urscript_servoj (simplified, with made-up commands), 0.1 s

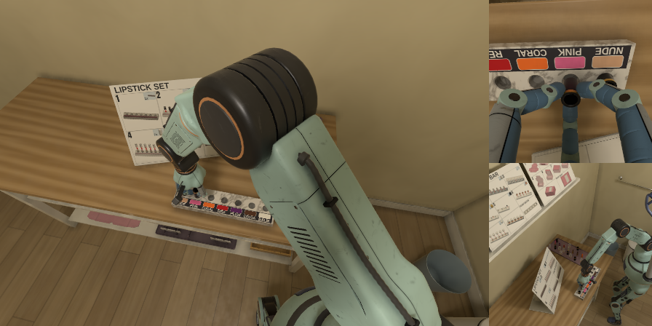R joints -41 44 96 -8 35 3, 396 352 67, 2 0 -100, 72 69 1, 15, tips 0 -15 146, 14 8 146, -14 7 146. Torso joints 305. Base. Head -3 56. Camera 41 206 746, 56 -3 -83, -5 -100 0
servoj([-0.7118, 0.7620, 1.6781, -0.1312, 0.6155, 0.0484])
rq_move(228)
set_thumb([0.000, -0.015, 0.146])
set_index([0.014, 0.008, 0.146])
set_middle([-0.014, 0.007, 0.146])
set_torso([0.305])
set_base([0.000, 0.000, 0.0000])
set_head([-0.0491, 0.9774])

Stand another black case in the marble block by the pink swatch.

servoj([-0.7115, 0.7702, 1.6802, -0.1332, 0.6050, 0.0505])
rq_move(254)
set_thumb([0.000, -0.003, 0.139])
set_index([-0.002, -0.001, 0.137])
set_middle([0.001, -0.002, 0.137])
